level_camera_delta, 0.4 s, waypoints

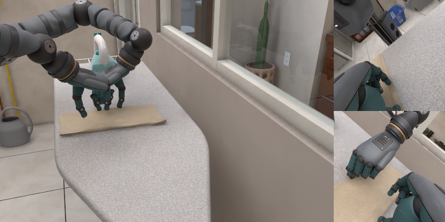R -191 363 781, -2 99 13, 85 -5 53, 30, tips 15 16 124, 15 78 126, 6 44 74, -10 40 66, -21 39 59. L -179 410 906, 0 100 1, 96 0 27, 29, tips 15 -17 124, 15 -77 125, 7 -44 74, -10 -40 66, -22 -39 59. Camera 1304, -1 43 90, 100 1 0

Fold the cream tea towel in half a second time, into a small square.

R542507504497536505500t500500500i500499500m500499500l500500500 L500502500500500499502t500500500i500497500m500500500l501499500
